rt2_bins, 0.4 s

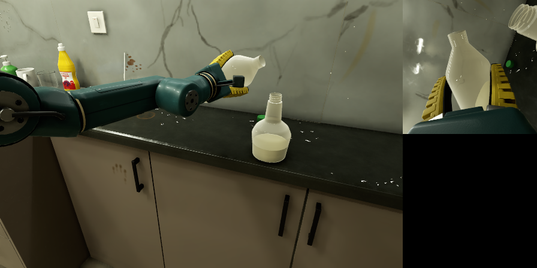R 547 -188 218, 97 -23 0, -11 -49 -87, 78. Camera -112 -379 391, 81 37 -46, 40 -91 -2

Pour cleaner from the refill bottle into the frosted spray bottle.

0 131 115 126 180 117 121 64
